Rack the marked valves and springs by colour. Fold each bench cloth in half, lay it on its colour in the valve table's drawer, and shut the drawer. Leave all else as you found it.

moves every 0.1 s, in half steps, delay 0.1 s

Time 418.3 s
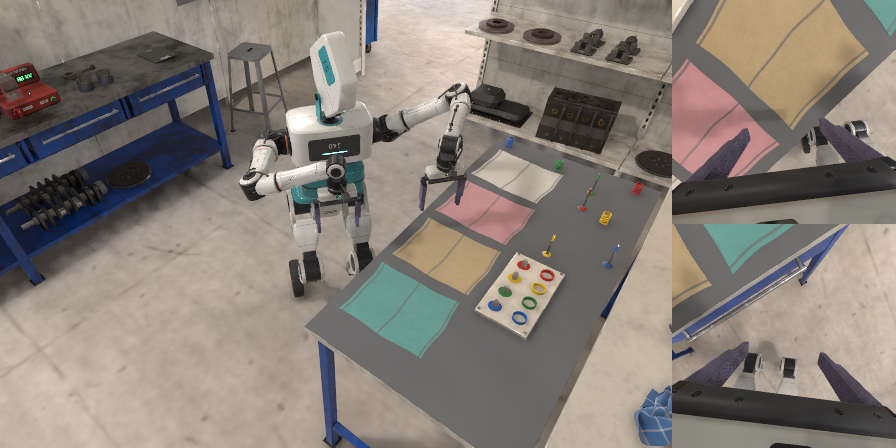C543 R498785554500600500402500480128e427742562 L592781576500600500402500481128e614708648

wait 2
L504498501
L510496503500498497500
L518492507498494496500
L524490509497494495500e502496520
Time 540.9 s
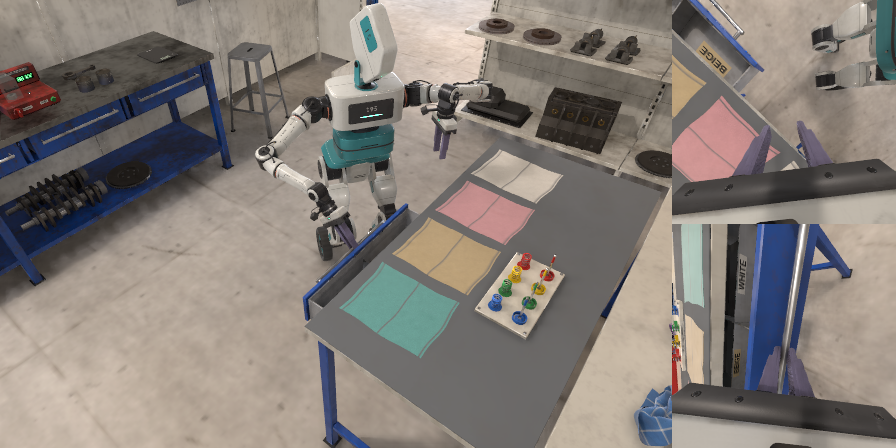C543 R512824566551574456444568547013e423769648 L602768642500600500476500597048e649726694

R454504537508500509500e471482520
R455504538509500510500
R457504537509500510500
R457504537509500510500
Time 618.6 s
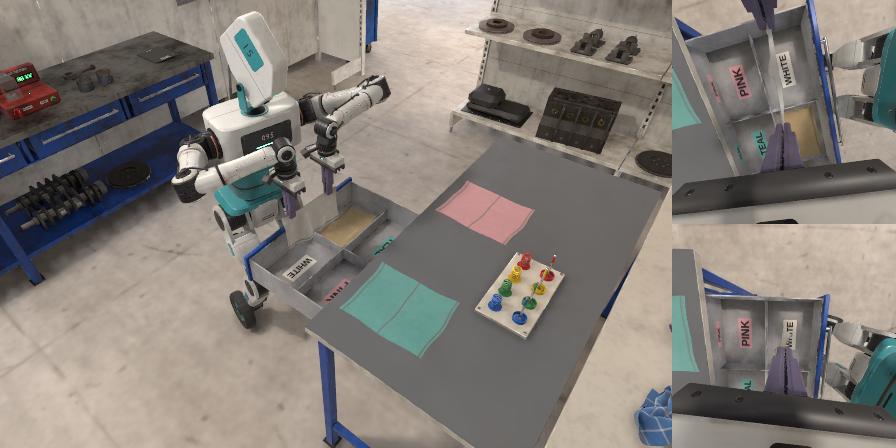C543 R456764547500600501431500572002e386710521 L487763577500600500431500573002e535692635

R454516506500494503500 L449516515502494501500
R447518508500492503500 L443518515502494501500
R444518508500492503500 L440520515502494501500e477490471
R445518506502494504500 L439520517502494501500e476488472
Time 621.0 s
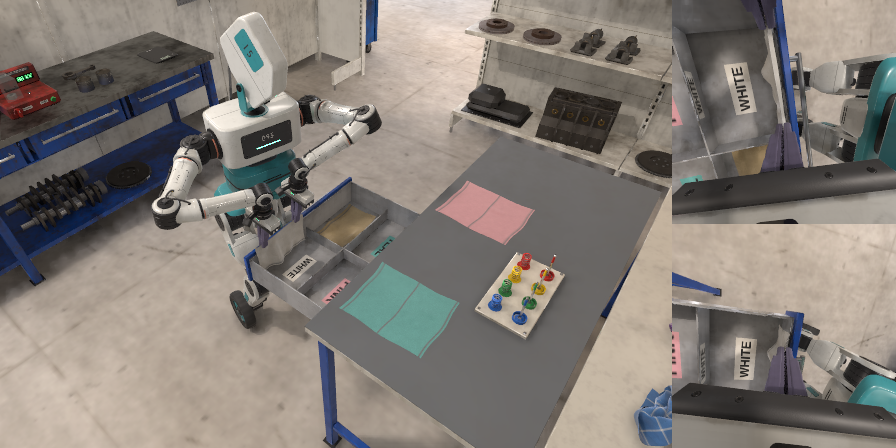C543 R427806554488599511425483564002e366732518 L455805588487599510425484564002e526709612

Le498498499
hold
hold
hold
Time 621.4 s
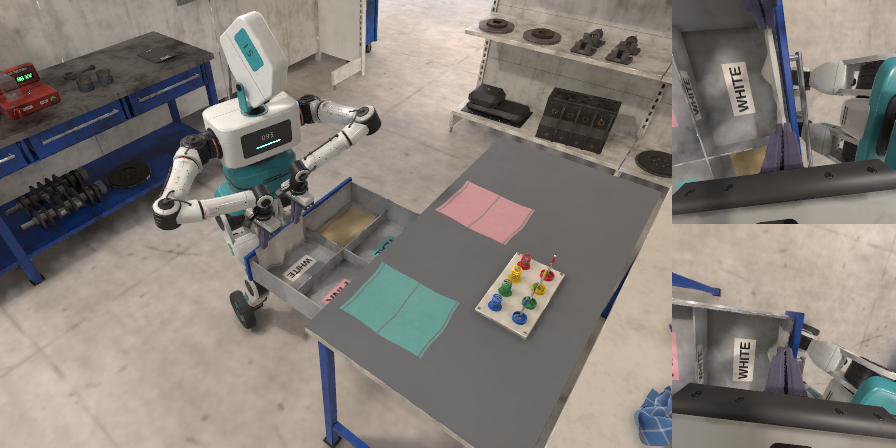C543 R427807554487599511425483564002e366733518 L455806588487599511425483564002e525709611

hold
R504506495500500503500 L504506498
R508514491 L508512494502500501500
R512518489502500501500 L513516490
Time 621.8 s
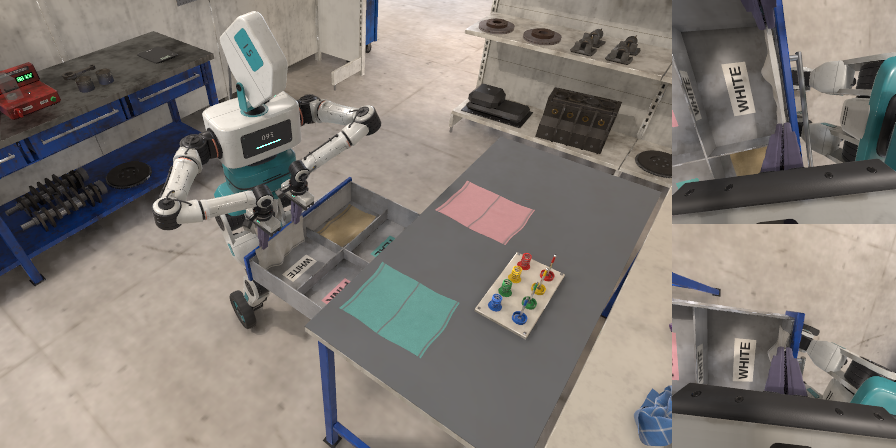C543 R428807554487598511425483564002e367733518 L455807588487599511425483564002e526710611

R513518487502498501500 L516518487502500501500
R514516486502498504500 L517518486503500503500
R517514483502500504500 L521516484503500503500
R520512483503500503500 L521514484503500503500
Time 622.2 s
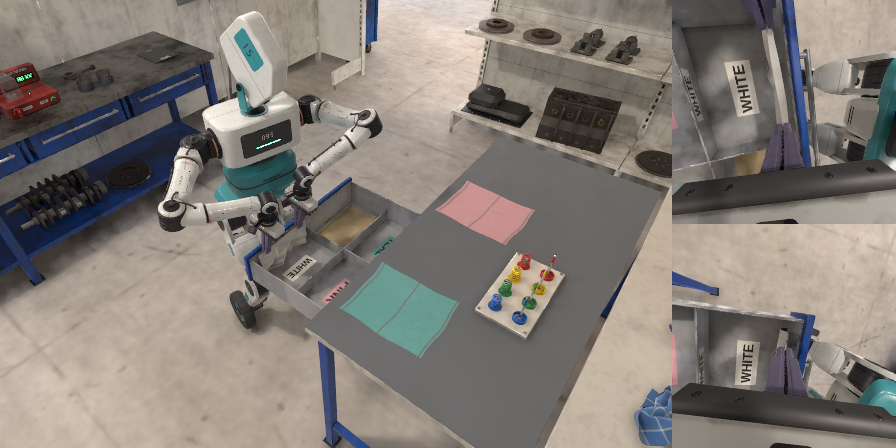C543 R431811551484598513425480563002e371735518 L459811584485598513425480563002e528714612

R520512483503500503500 L521514484505500504500
R520514483502500504500 L520514483
R521516484502500504500 L520516483503500503500
R521518484503500503500 L521518484503500503500
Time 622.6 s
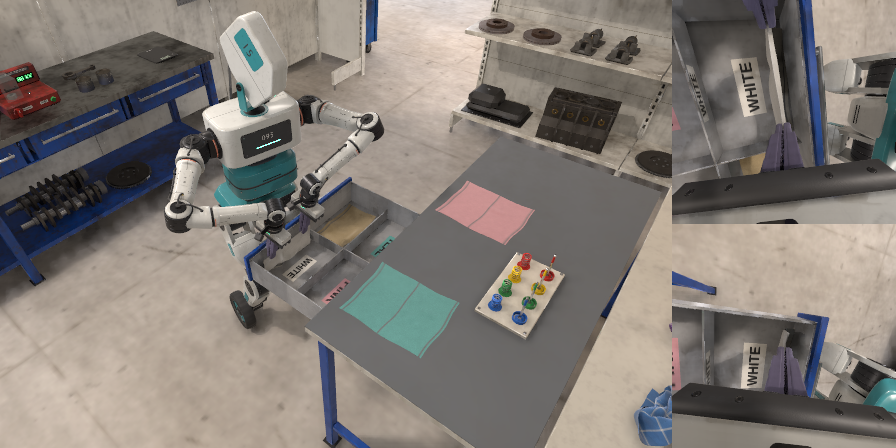C543 R435814547481597516426476562002e377737519 L463814580482597515426477563002e529719613

R520520483502500501500 L521520484502500504500
R520522483502500501500 L521522484
R520522483500500503500 L520522485502500501500
R518522484500500503500 L520522483502500501500
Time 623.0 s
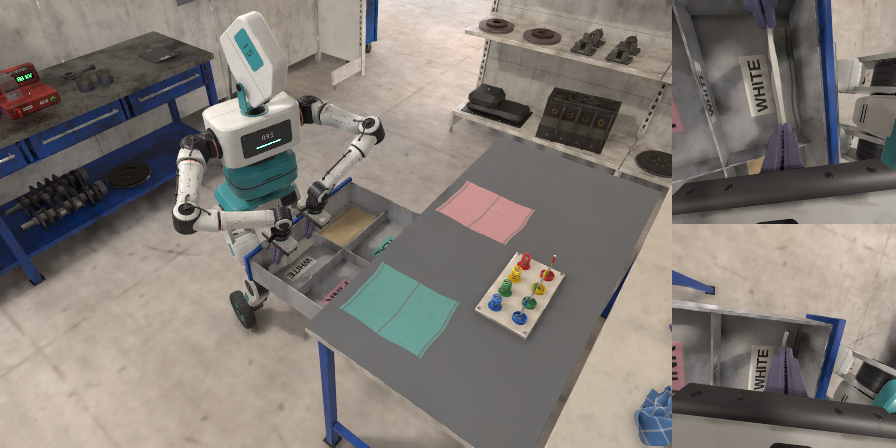C543 R439818544480596518426473562002e380739519 L467818577480596517427474563002e530722614

R518522484502500501500 L520522483502500501500
R518524484502500501500 L520522483502500501500
R518526484 L518524484502500501500e495510493
R518526484500500503500e509510505 L520524485502500501500e494512495
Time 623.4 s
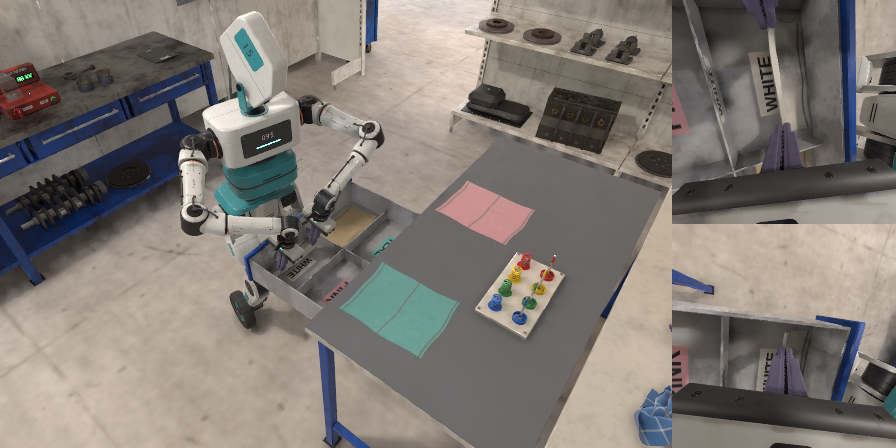C543 R444823540478596519427471562002e386742521 L472823573478596518427472562002e530727614

R516524484e525508508 L518522484502500501500
R516524484 L517524486502500501500
R517524486502500501500 L517526486502500501500
R516522487502500501500 L516526487
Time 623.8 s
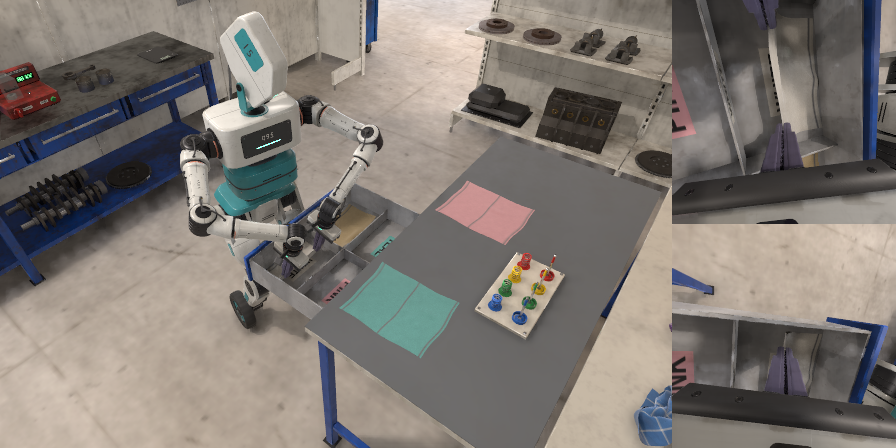C543 R447829537477595520427470561002e391744522 L476828570477595520428470562002e529730612

R515520489 L515524489502500501500
R512522489502500501500 L512522489
R512522489 L512520489502500501500
R512522489500500503500 L513520490
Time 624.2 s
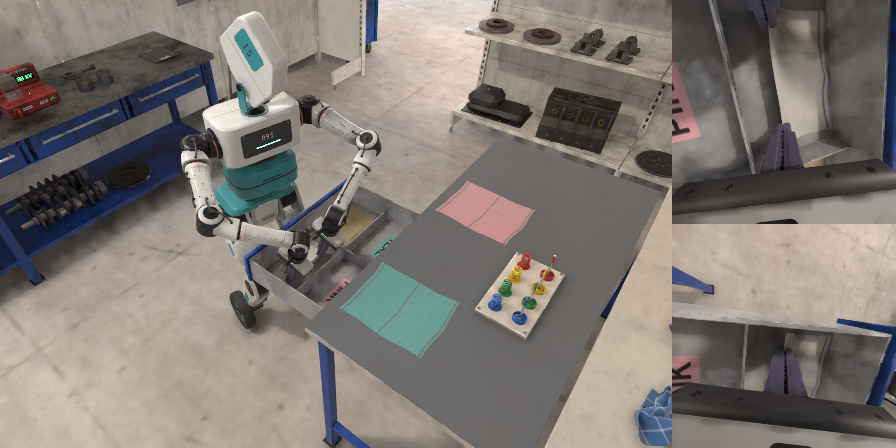C543 R451835534475594522428467561002e397748525 L479834567476595521428468562002e527736611

R512520489 L512520492500500503500
R510518491 L510518491
R509516492500500500500 L509514492502500501500
L507508495
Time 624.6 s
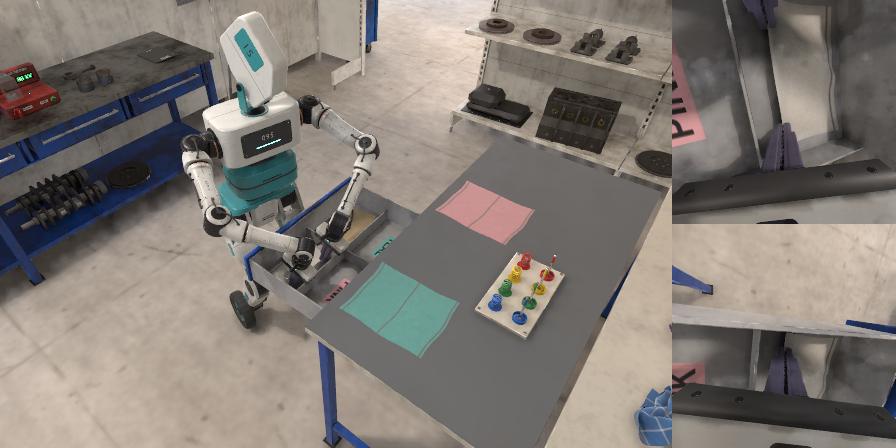C543 R453839532474594522428466561002e401750528 L482839565474594522429466561002e525739611

R501502498
L500500500
hold
hold
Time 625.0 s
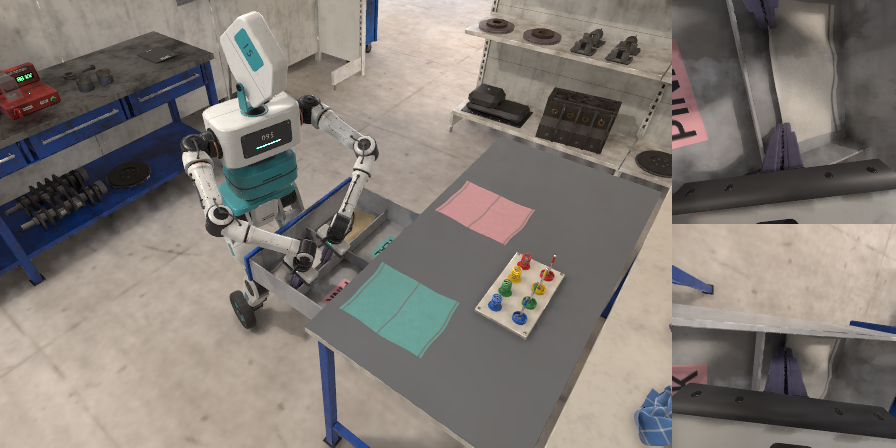C543 R454840531474594522428466561002e402750528 L482839565474594522429466561002e525740610

hold
R500500500502500501514 L500500500500500500514
R500500500500500500510 L500500500500500500510
hold
hold
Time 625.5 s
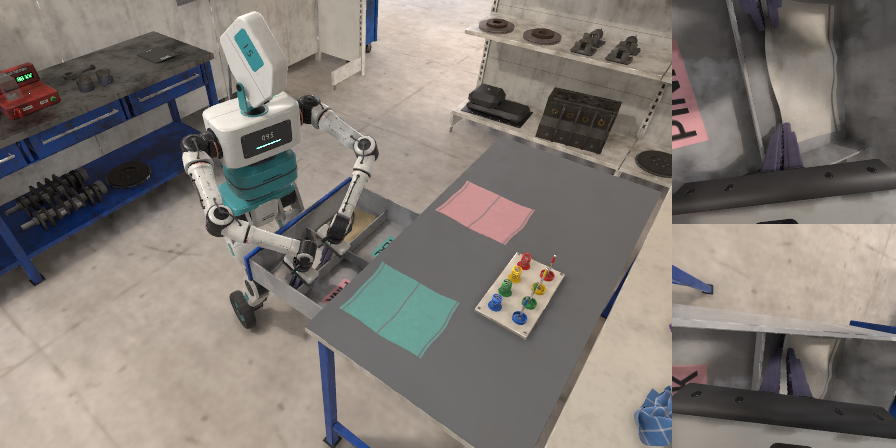C543 R454840531474594522428466561013e402750528 L482839565474594522429466561002e525740610

hold
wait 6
L498500499
hold
hold
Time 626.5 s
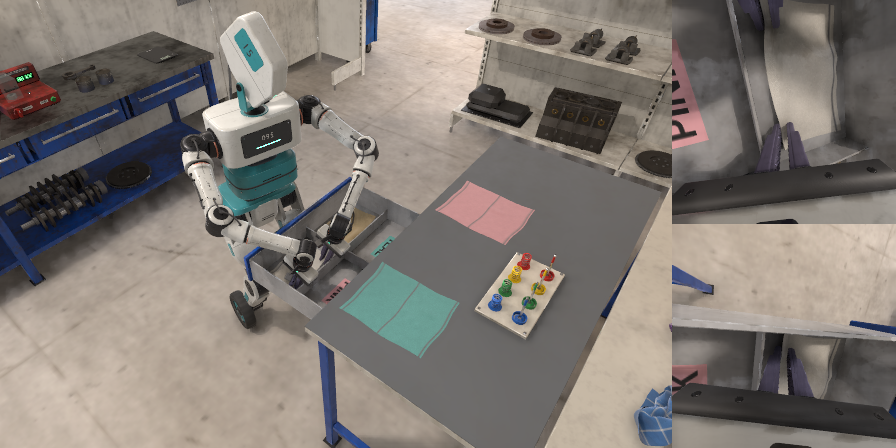C543 R454840531474594522428466561012e402750528 L482839564474594522429466561012e525740610

hold
R501490498 L501492498
R504480495 L504482498498500499500
R505476494498500499500 L505476497
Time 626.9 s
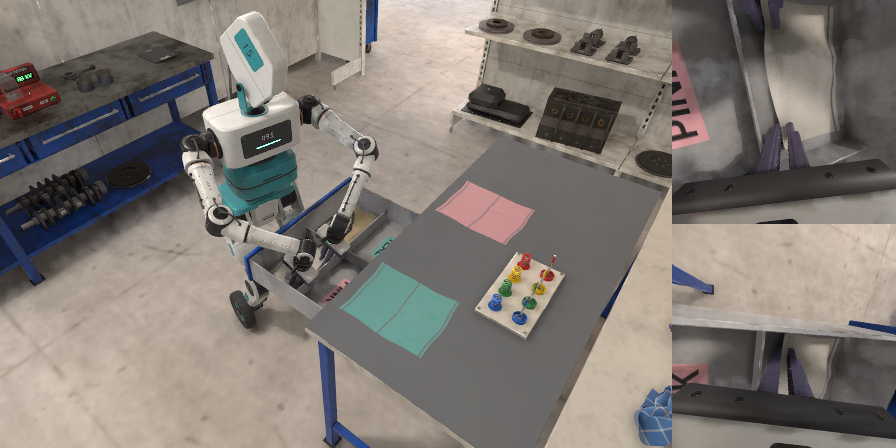C543 R454838531474594522428466561012e402749527 L482837564474594522429466561012e526739611

R504474495 L505474497
R504472495498500499500 L505472497500500497500
R505472494 L507472495e504476501
R505470494498500499500 L507472495498500499500e504474501
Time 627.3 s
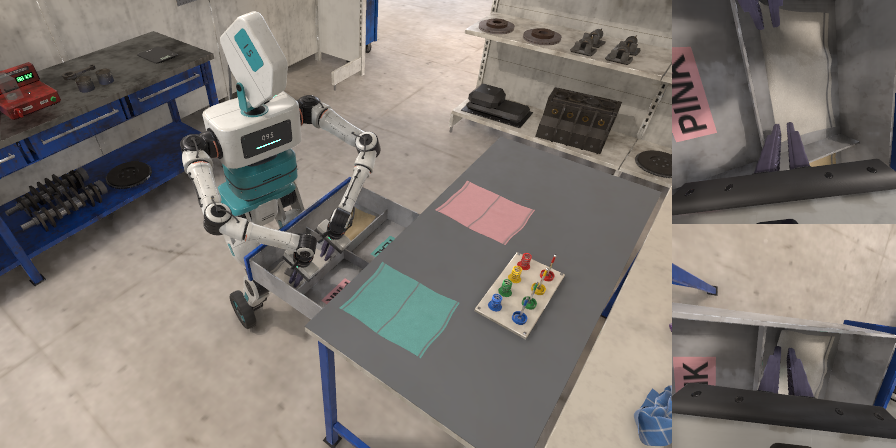C543 R455832530475595521428468561012e401746526 L484831563476595521428468562012e527734611

R505468494497500497500 L505470497497500497500
R504458495497500495500 L504458495497500495500
R501448493495502493500 L502448491495502493500
R498440493492504491500 L502438491491504490500
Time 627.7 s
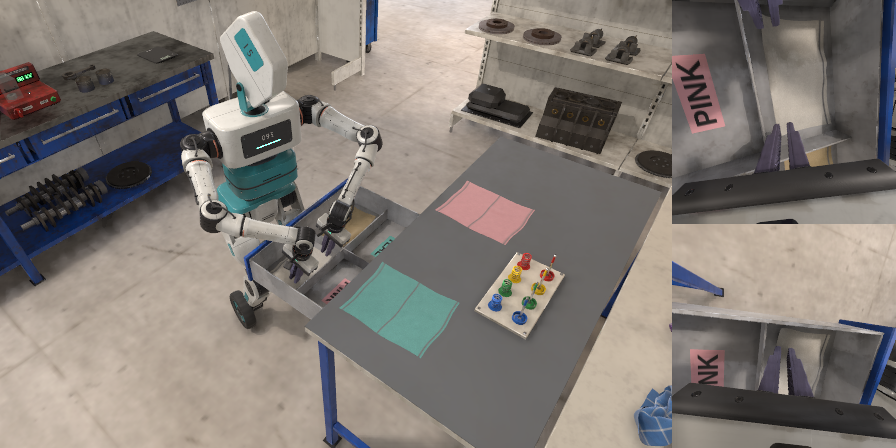C543 R456822529479596518427472562012e397741523 L485822562479596518427473563012e528728612

R495434493489504488500 L501432490489504488500
R494432495487504487500 L499430492489504488500e499440504
R493432496489506488509 L498432493489506488509
R485434493491508490500 L493432486489508488500
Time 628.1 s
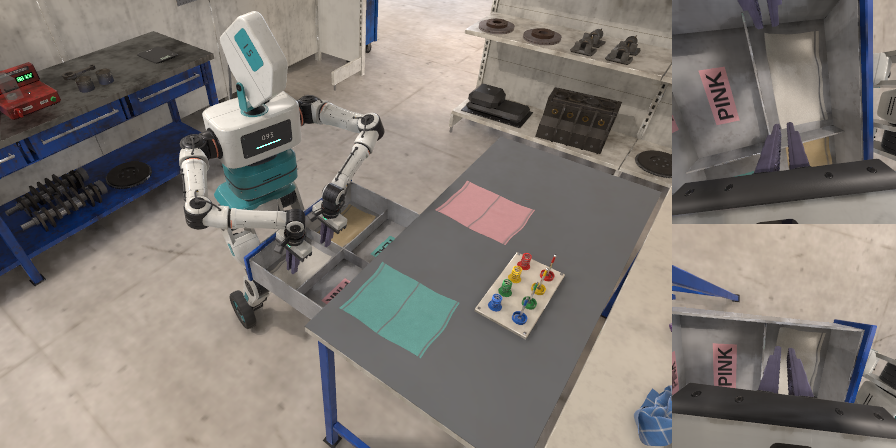C543 R455809527488599510427484566012e390734520 L485809560488599510427484567012e529718613

R479434488492510491522 L489434478491510490522
R470438483492512491500 L482440469492512491500
R464444481492512494509 L478446461494512492532
R466452482494512495500 L478452464495512493500e468472479
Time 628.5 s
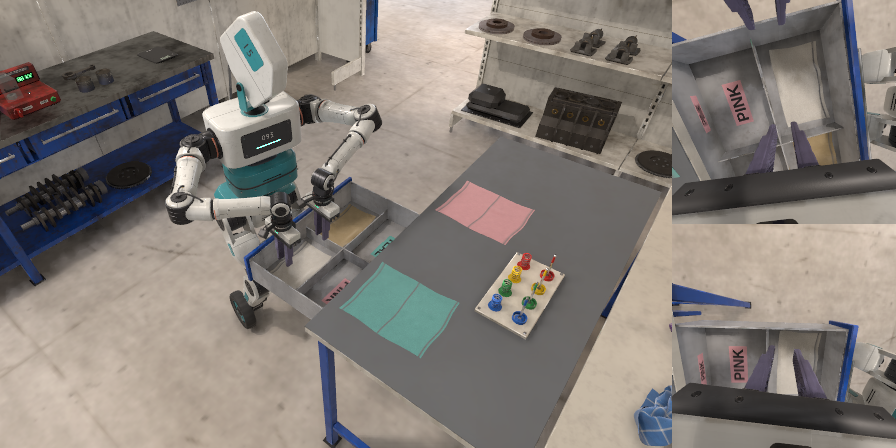C543 R449794524497600503433496574043e376726518 L481793554497600503433496574044e525707611

R470460486495512496505 L480458471495512496504e473472485
R478470489497508497500 L485468477495508496500e481484489
R486480491498504499500 L490480484497506497500e488492493
R494492495 L496492492
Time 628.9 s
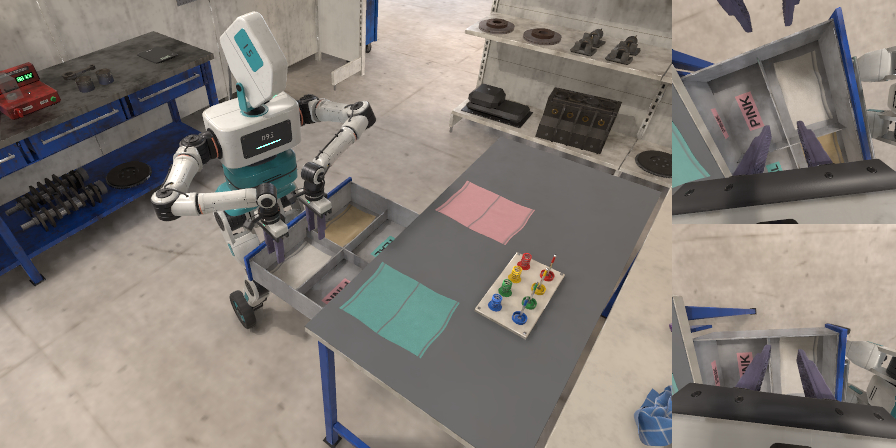C543 R444787522500600500437500578048e369723518 L478787549500600500438500578048e520704609

R498498499500502500500
hold
hold
hold
B500500503
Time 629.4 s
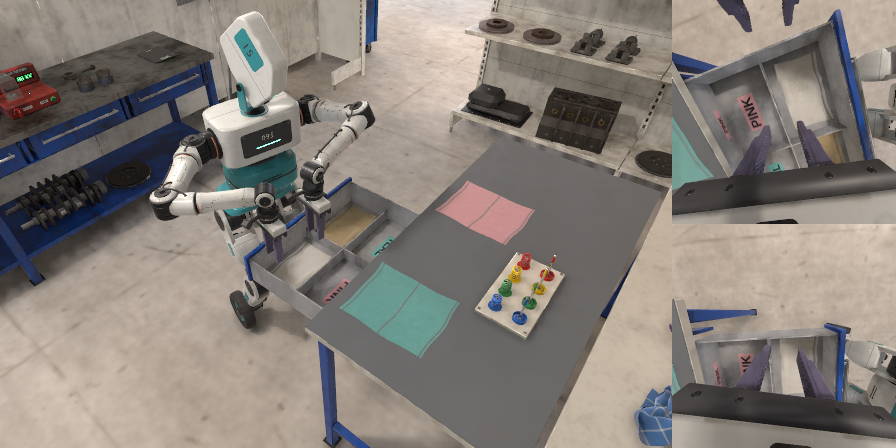C543 R443786521500600500438500579048e368723518 L478786548500600500438500579048e520703608

B499500508
L500500500 B498500515
B498500521
R502500501 B498500526
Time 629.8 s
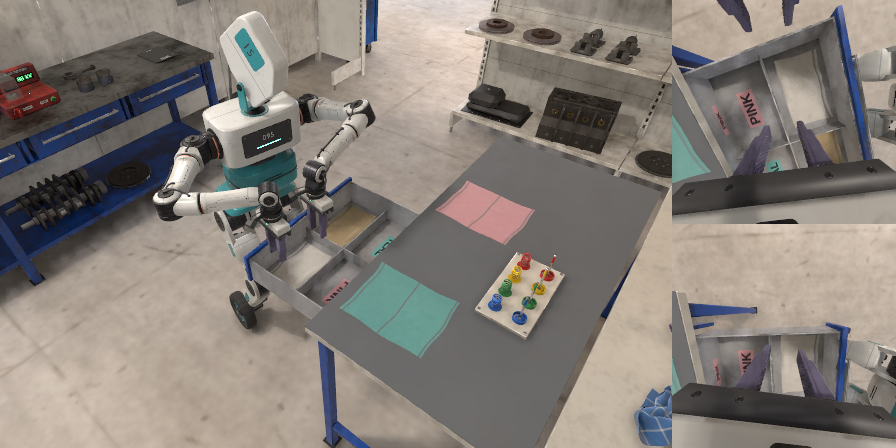C543 R448786523500600500435500576048e373723517 L481786551500600500435500576048e520703613

B497500532
L502500501 B496500538
B495500543
B495500548
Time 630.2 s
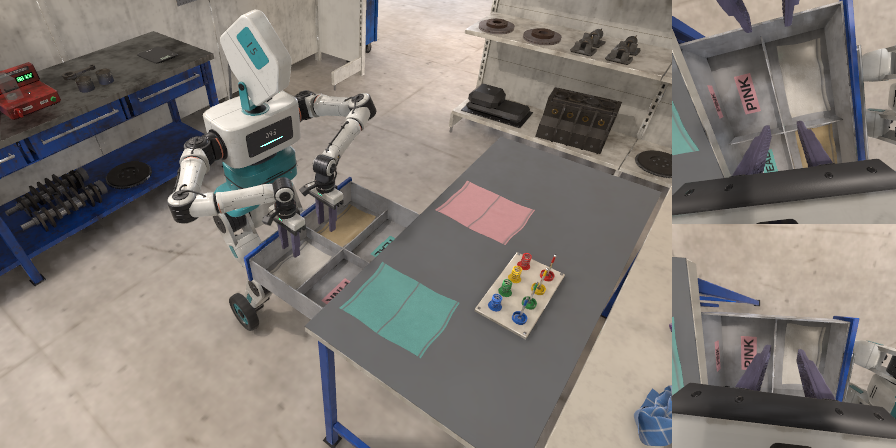C543 R460786529500600500427500568048e387723514 L490786561500600500427500568048e522703627

B495499553
R502500501500498500500 B495499557
B494500561
B493500565
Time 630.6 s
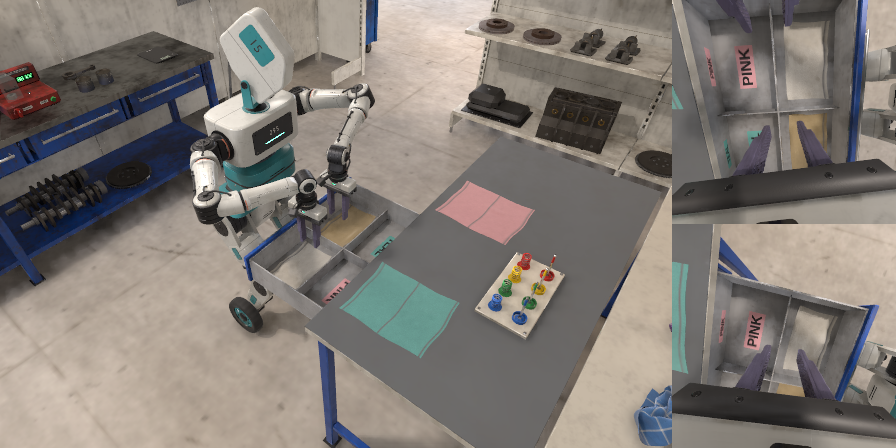C543 R475786539500600500417500556048e402723513 L499786574500600500417500556048e522703642

B493500569
B493499573
B493499576
L500500503 B493499578
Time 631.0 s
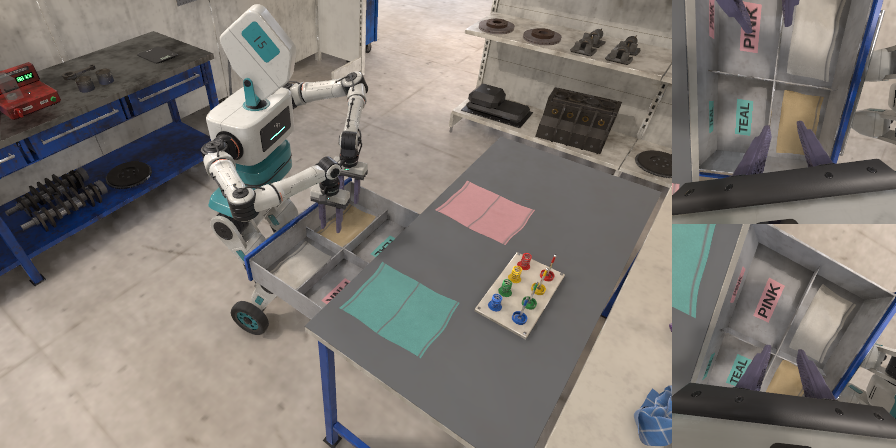C543 R494786557500600500407500536048e427723515 L510786597500600500407500537048e517703667

B492500579
B492500581
B492500583
B492499584
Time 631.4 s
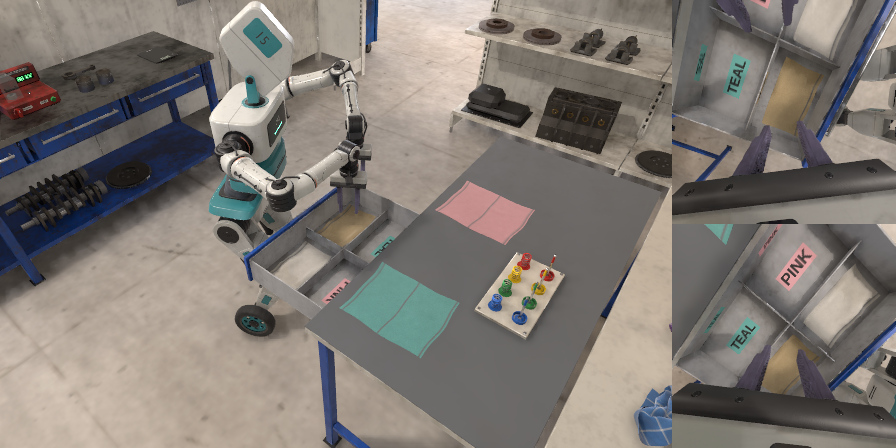C543 R510786582500600500401500512048e455723525 L515786625500600500401500513048e505703694

B492499583
B492499583
B491499583
B491500582
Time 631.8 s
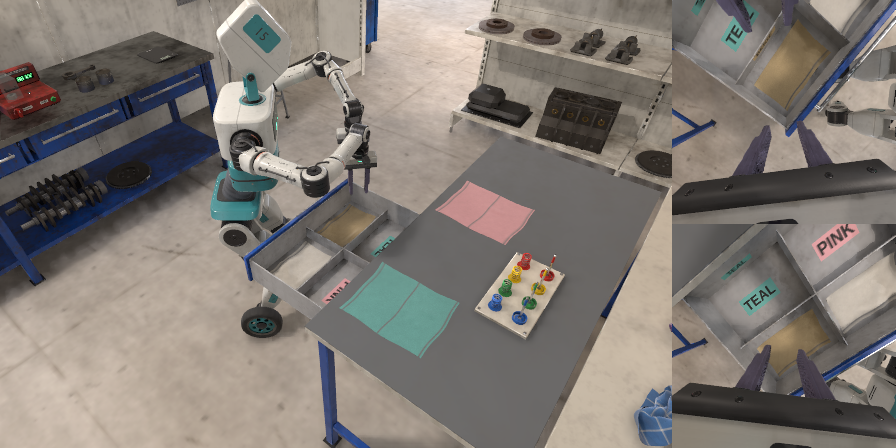C543 R520786614499600500401499483048e486723547 L512786657500600500401500484048e480703723

B492500581
B493499579
B493499577
B493500574
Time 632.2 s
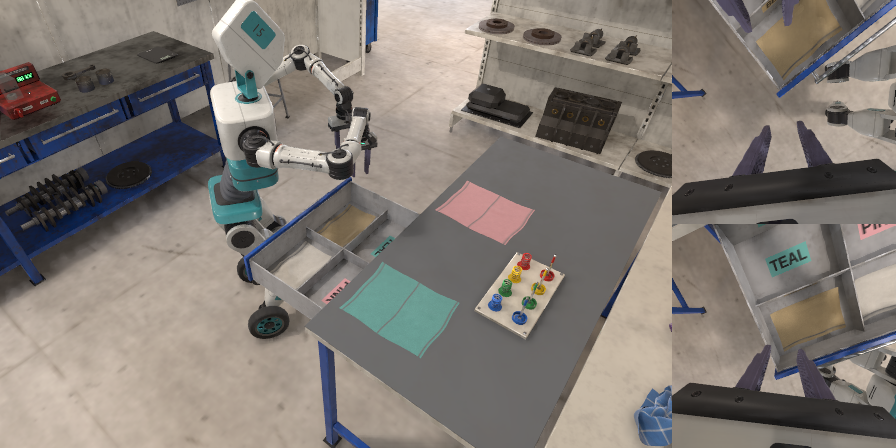C543 R521786643500600500409500459048e505723570 L503786683500600500408500460048e456703739

B493500571
L500500500 B493499567
L501500498 B494499564
B494500560
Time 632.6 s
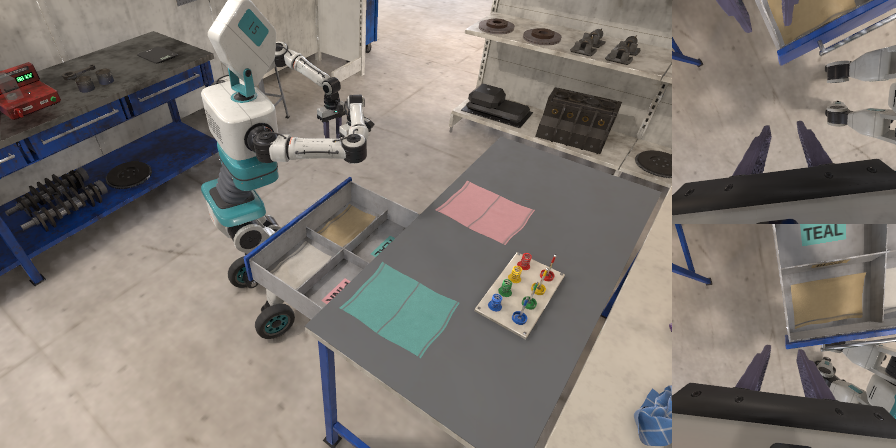C543 R516786665500600500418500443048e513723587 L492786701500600500417500444048e437703746

B494500555
B495500551
B496500546
L501500498 B496500540
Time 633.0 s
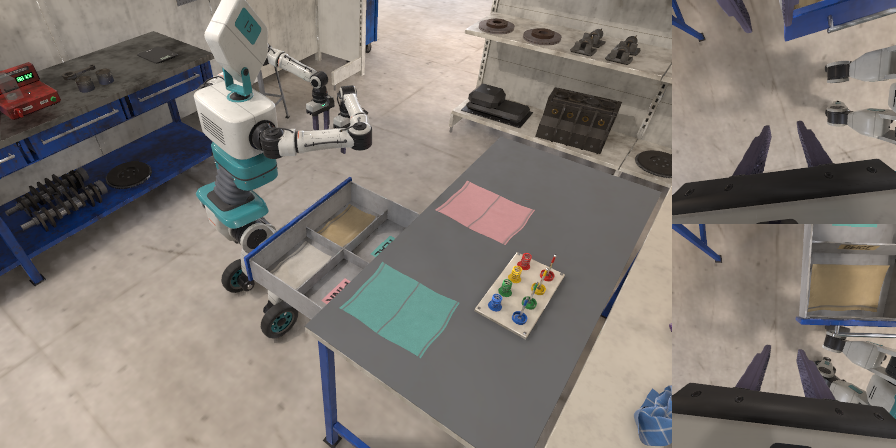C543 R508786685500600500430500429048e520723611 L478786716500600500429500430048e413703751

R501500498 B496500535
B497500530
B498500524
B499500518
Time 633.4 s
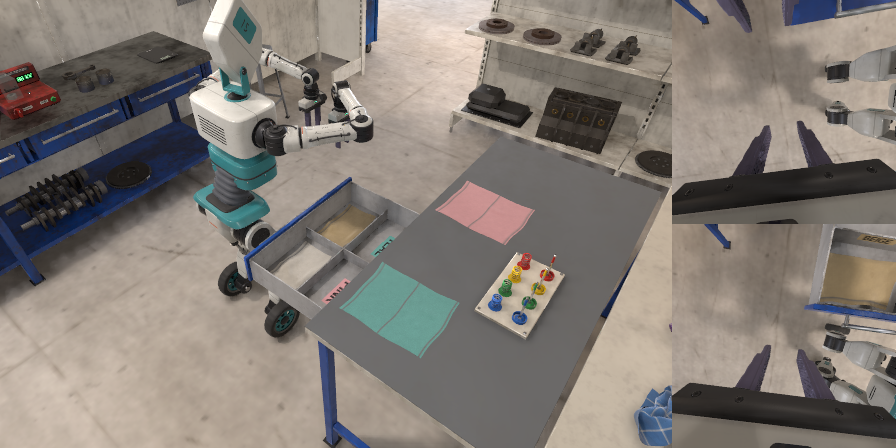C543 R503786695500600500437500423048e522723622 L469786723500600500436500423048e402703751

R501500498500502500500 L501500498 B499500512
B499500506
B502500501
B510500499
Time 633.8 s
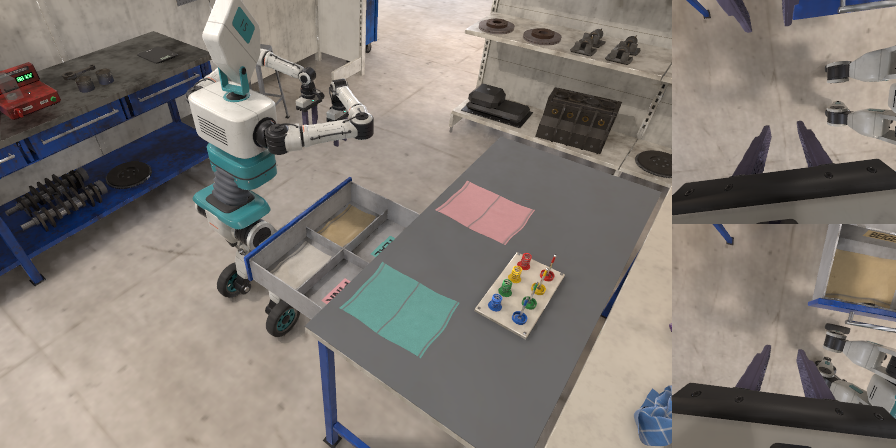C543 R502786697500600500438500422048e522723625 L467786724500600500438500422048e399703751

L502502501 B520500500
L503502503500500500500 B530500500
B539500500
B547500500
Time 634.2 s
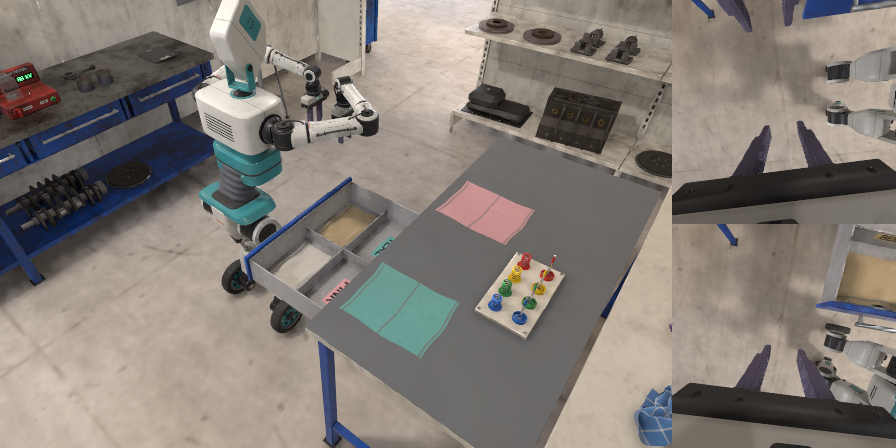C543 R508786704500600500438500422048e527723630 L474786731500600500437500422048e405703757

B554500500
B560500500
B563500500
B565500499
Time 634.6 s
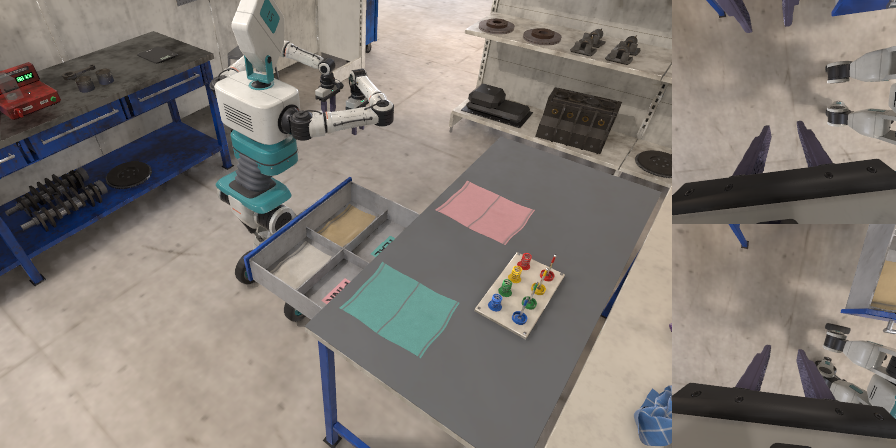C543 R527786725500600500438500422048e548723653 L494786752500600500437500422048e425703780

B567500499
B567500500
B565500500
B561500500
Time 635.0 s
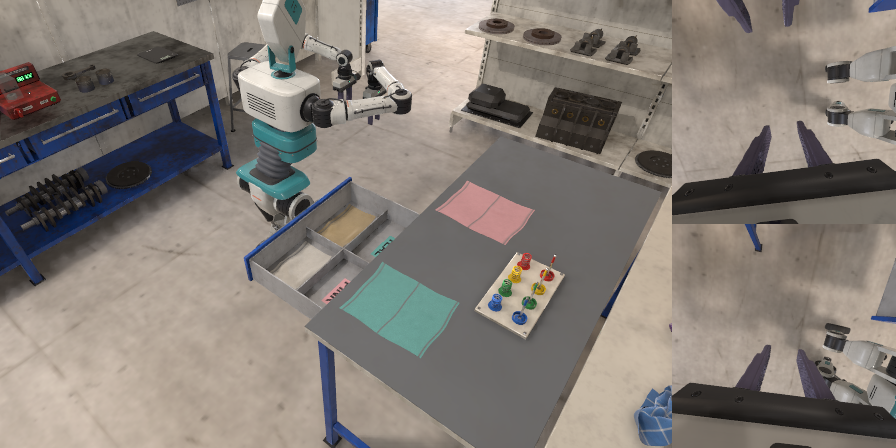C543 R545786745500600500437500422048e563723670 L511786772500600500437500422048e440703796

L498500499 B556500500
B550500500
B543500499
B534500499
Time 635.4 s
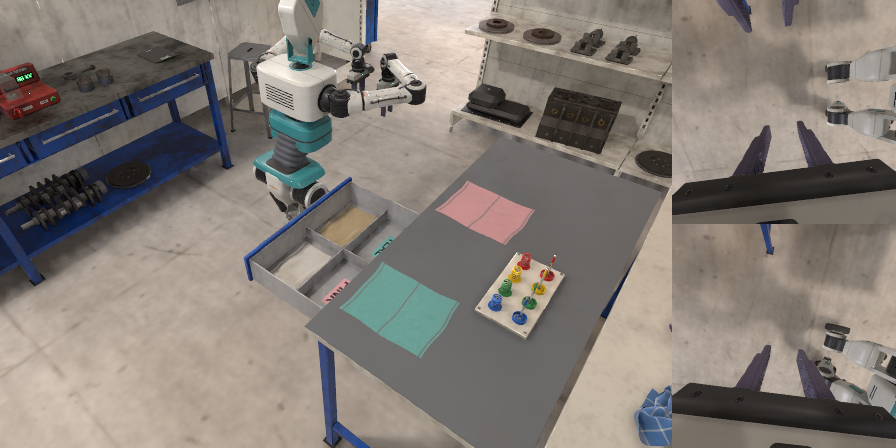C543 R563786764500600500437500422048e583723692 L529786791500600500437500422048e460703819

B525500500
B516500500
hold
B502500497
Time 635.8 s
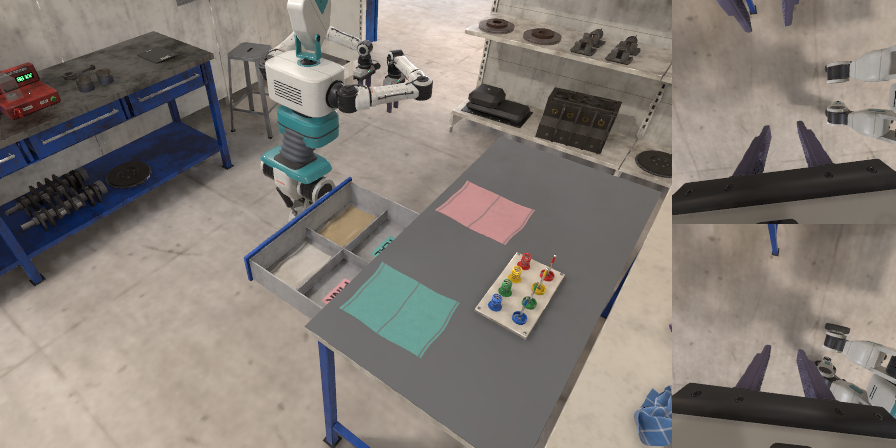C543 R568787770500600500437499422048e588723697 L534786797500600500437500422048e466703824

B503499491
B507499484
B510500477
B513500470
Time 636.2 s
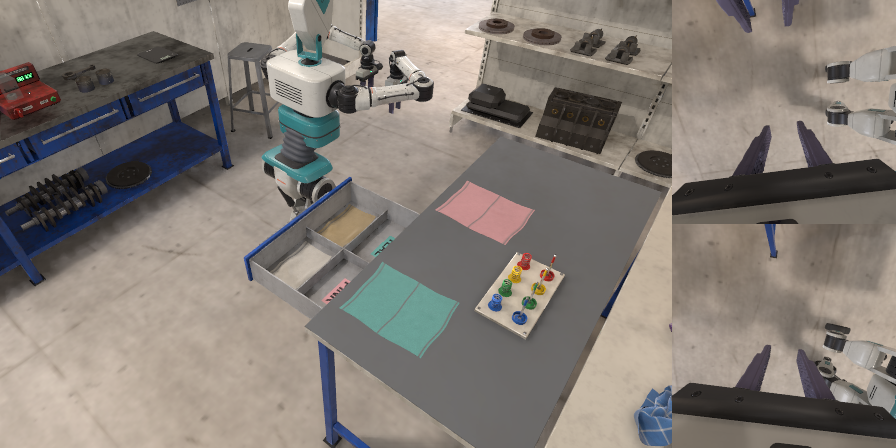C543 R571786767500600500435500424048e588723695 L538786795500600500434500424048e470703825

L500500500 B516500464
R501500498 B518499459
B521499453
L501500498 B523499447
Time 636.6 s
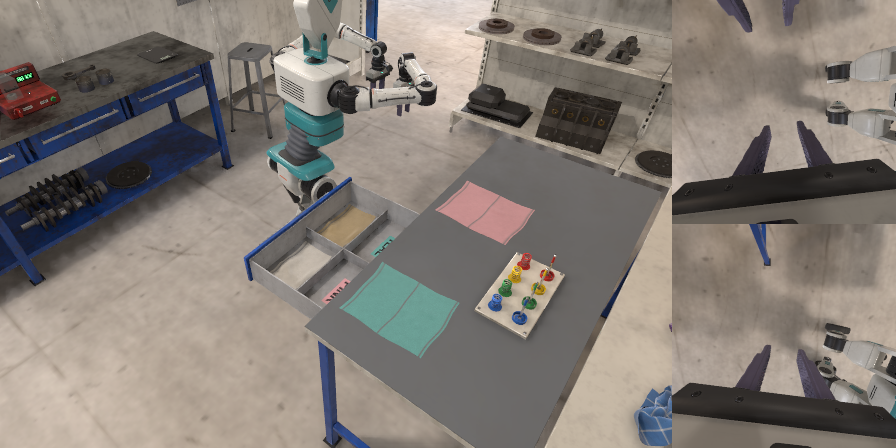C543 R582786758500600500426500432048e590723686 L552786791500600500426500433048e486703828

B525499442
B526499438
B528498434
B530498430
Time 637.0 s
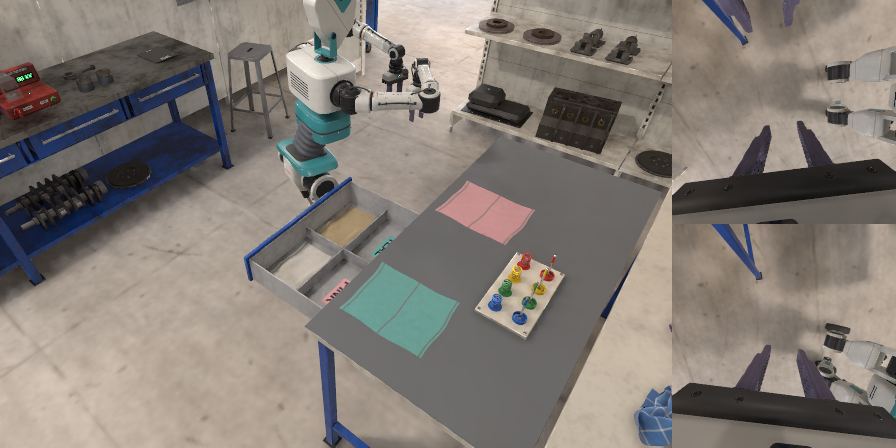C543 R596786743500600500415500447048e591723670 L573786780500600500415500447048e514703828

R501502498 L501500498 B532498426
B533498423
B533497421
B534497419
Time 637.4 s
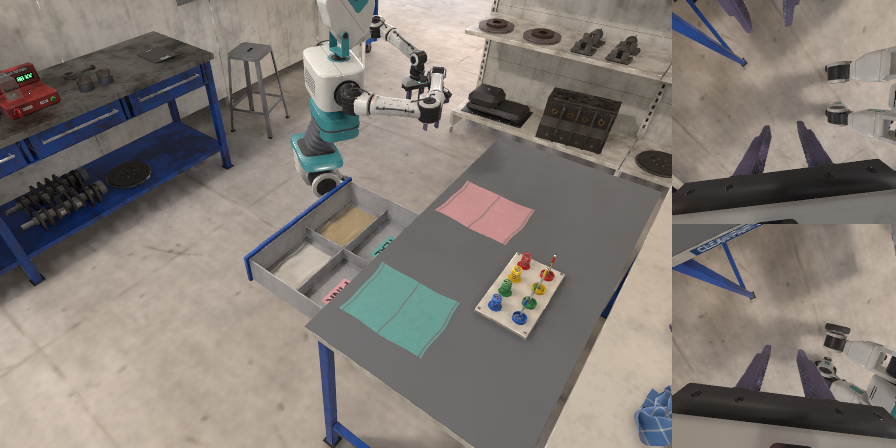C543 R609786720500600500405500468048e588723651 L596786761500600500405500468048e548703822

B535497418
B535497417
B535497417
B535498418
